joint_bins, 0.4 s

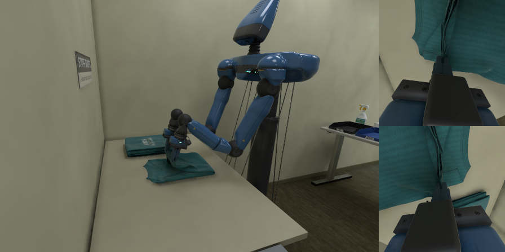R joints -20 18 107 -6 -110 -73, 542 -69 104, 27 0 -96, 96 1 27, 4. L joints -18 17 108 -5 -111 -74, 541 83 104, 27 0 -96, -96 -1 -27, 5. Torso joints 616. Base. Camera 796 1038 571, -32 -91 -27, -94 33 3

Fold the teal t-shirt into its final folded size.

137 155 73 139 125 125 4 137 154 75 140 125 125 19 128 128 128 128
